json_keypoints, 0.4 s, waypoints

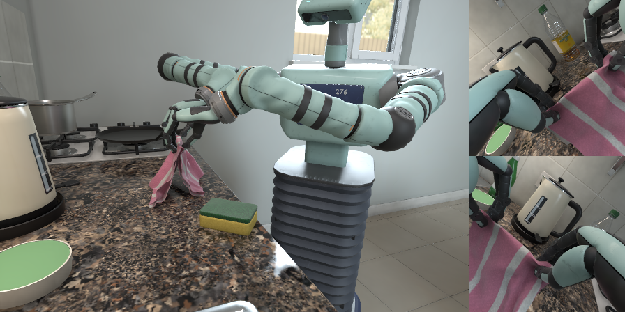R 461 -305 118, 39 -5 -92, 70 -63 33, 0, tips 14 36 102, 18 49 105, 3 48 104. L 540 -240 118, 0 -39 -92, -51 79 -34, 0, tips 14 -35 103, 17 -48 105, 4 -48 104. Camera 1005 99 266, -87 -40 -28, -42 91 2
{"right": {"points": [413.7, -299.3, 228.4, 453.5, -298.9, 114.7, 467.6, -311.5, 121.3], "thumb": [13.9, 35.8, 102.4], "index": [18.0, 48.7, 104.8], "middle": [3.2, 48.0, 104.1]}, "left": {"points": [540.3, -193.1, 228.8, 534.8, -232.0, 115.0, 545.3, -248.2, 121.9], "thumb": [13.8, -35.0, 103.0], "index": [16.9, -48.2, 104.9], "middle": [3.7, -48.0, 104.5]}}

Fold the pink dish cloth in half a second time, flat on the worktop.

{"right": {"points": [443.0, -311.9, 262.0, 498.0, -324.6, 155.5, 511.9, -335.3, 166.0], "thumb": [13.9, 45.7, 98.4], "index": [17.3, 39.7, 101.5], "middle": [3.6, 45.7, 102.8]}, "left": {"points": [562.0, -191.9, 261.3, 570.9, -249.1, 155.7, 581.9, -262.8, 166.0], "thumb": [13.9, -45.9, 98.8], "index": [16.7, -38.2, 100.9], "middle": [3.9, -44.7, 103.2]}}
